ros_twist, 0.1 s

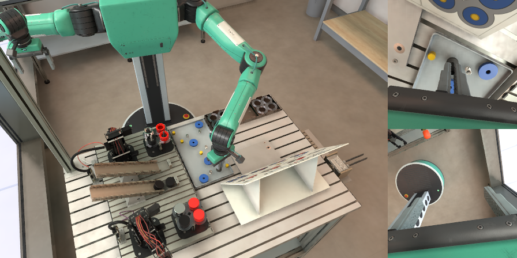R 295 -449 1169, -1 -1 -100, 0 -100 1, 110. L 714 216 849, 0 0 -100, 44 -90 0, 7. Base. Camera 1331 -14 1926, -61 12 -78, 21 98 -1

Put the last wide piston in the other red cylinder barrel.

right_twist: {linear: {x: 0.000, y: 0.000, z: 0.000}, angular: {x: 0.00, y: 0.00, z: 0.00}}
right_gripper: {position: 0.110}
left_twist: {linear: {x: -0.058, y: -0.059, z: 0.135}, angular: {x: 0.00, y: 0.00, z: 0.00}}
left_gripper: {position: 0.000}
cmd_vel: {linear: {x: 0.000, y: 0.000}, angular: {z: 0.00}}
